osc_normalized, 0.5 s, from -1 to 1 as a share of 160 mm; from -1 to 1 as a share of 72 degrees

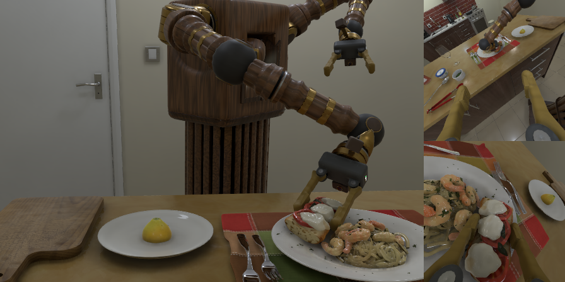R 556 -406 41, -4 -79 -61, -98 -8 17, 56. L 383 69 275, 37 -79 -49, -92 -37 -9, 100. Camera 909 -1105 339, -64 74 -21, 75 66 0

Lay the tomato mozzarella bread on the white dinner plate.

[0.000, -0.001, -0.005, 0.000, 0.000, 0.000, -0.10, 0.000, 0.000, 0.000, 0.000, 0.000, 0.000, -1.00]
